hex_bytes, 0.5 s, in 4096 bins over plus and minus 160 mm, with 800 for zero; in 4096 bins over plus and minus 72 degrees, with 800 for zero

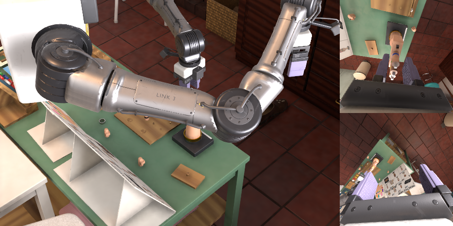R 290 790 1013, 0 100 0, 14 0 -99, 94. L 49 1092 1260, 1 100 0, 73 0 69, 32. Camera 1350, -1 69 72, 100 2 0

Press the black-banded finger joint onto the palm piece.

800800800800800800000B5072EA308008008009D9
